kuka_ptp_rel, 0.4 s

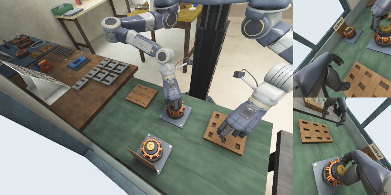R joints 29 95 -104 113 57 -51 59, 424 1 894, 0 0 -100, 77 64 0, 27, tips 15 26 124, 24 68 125, 6 68 125, -10 40 65, -21 39 59. L joints 72 63 -75 112 64 -76 7, 464 242 922, 0 0 -100, -91 43 0, 64, tips 15 -7 124, 23 -86 125, 6 -86 125, -10 -40 66, -21 -39 60. Torso joints 528. Base. Camera 780 165 1441, -46 -45 -77, -53 83 -17

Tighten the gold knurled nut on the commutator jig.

R: PTP_REL {A1 -0.12, A2 -0.07, A3 -0.01, A4 -0.05, A5 -0.07, A6 -0.07, A7 0.07}
R: GRIP(10.1)
R: SET_thumb({thumb_x 1.4, thumb_y 15.8, thumb_z -6.2})
R: SET_index({index_x -1.4, index_y -9.5, index_z -2.1})
R: SET_middle({middle_x -1.2, middle_y -8.1, middle_z -2.6})
R: SET_ring({ring_x 0.0, ring_y 0.0, ring_z -2.7})
R: SET_little({little_x 0.5, little_y 0.0, little_z -3.0})
L: PTP_REL {A1 0.02, A2 -0.02, A3 -0.01, A4 -0.04, A5 0.02, A6 0.02, A7 -0.05}
L: GRIP(64.2)
